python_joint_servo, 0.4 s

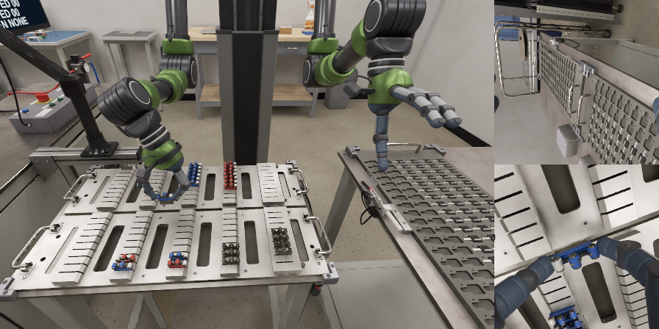R joints 7 11 92 32 -96 101, 548 -242 93, 1 -14 -99, -24 -96 14, 59, tips 0 -27 145, 12 25 150, -12 74 147. L joints 0 14 113 0 -106 0, 670 221 303, 88 0 -47, -47 0 -88, 126, tips 0 75 145, 12 -74 147, -12 -74 147. Torso joints 694. Base. Camera 987 -71 512, -79 6 -61, 6 100 2
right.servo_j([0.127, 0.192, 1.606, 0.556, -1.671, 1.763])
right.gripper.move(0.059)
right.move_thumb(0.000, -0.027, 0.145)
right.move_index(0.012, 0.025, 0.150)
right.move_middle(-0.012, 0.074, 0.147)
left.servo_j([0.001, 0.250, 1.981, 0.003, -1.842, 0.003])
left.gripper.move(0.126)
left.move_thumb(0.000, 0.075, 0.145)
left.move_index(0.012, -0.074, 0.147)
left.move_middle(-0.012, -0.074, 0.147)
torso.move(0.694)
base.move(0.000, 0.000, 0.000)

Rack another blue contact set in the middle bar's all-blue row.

right.servo_j([0.050, -0.004, 1.828, 0.556, -1.654, 1.854])
right.gripper.move(0.044)
right.move_thumb(0.000, -0.024, 0.144)
right.move_index(0.012, 0.021, 0.149)
left.servo_j([0.001, 0.251, 1.979, 0.003, -1.841, 0.003])
